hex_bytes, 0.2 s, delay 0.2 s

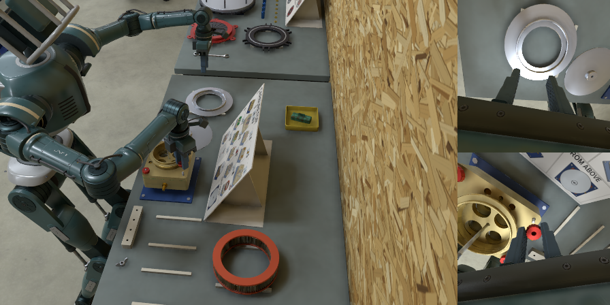R -162 1044 1066, 0 100 0, 65 0 -76, 24. L -111 1047 1624, -2 98 -17, -10 -18 -98, 43. Base. Camera 2019, -1 68 73, 100 1 0

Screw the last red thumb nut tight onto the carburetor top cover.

7FB804843800800800FFF8008008008008008009B0800800800
